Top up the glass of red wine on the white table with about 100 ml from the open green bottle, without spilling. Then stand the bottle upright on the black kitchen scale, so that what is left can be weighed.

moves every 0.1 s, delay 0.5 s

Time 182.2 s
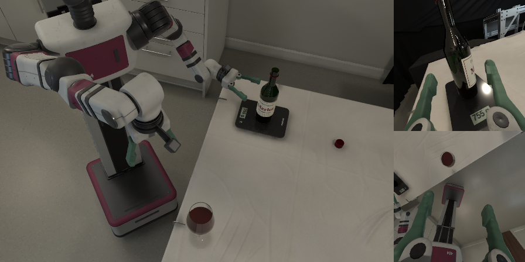C555 R472691369500600500412500453100e423654399 L558790508582500442442499418100e475743548

L496499502
hold
hold
hold
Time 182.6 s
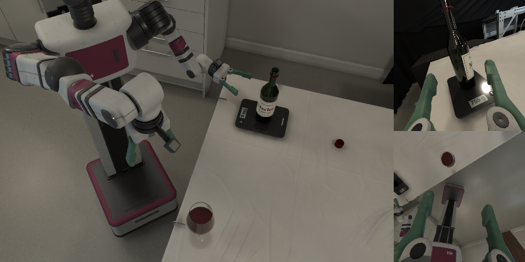C555 R472691369500600500412500453100e423654399 L550789514581500442442499419100e468740552

hold
hold
hold
hold
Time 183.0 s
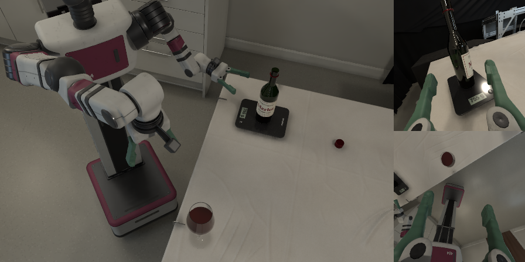C555 R472691369500600500412500453100e423654399 L548788514581500442442499419100e466739552

hold
hold
hold
hold
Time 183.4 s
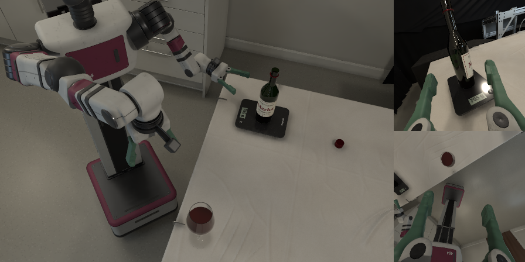C555 R472691369500600500412500453100e423654399 L549788514581500442442499419100e466739552

hold
hold
hold
hold
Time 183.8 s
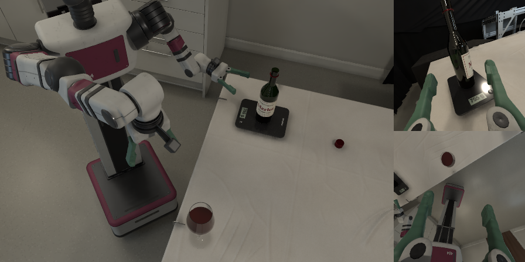C555 R472691369500600500412500453100e423654399 L549788514581500442442499419100e466739552

hold
hold
hold
hold
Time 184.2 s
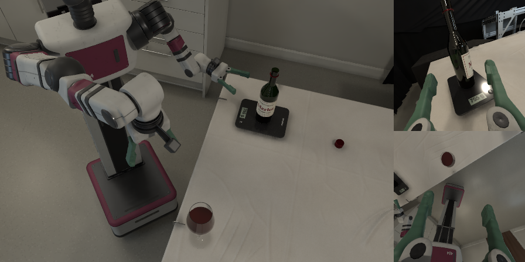C555 R472691369500600500412500453100e423654399 L549788514581500442442499419100e466739552

done
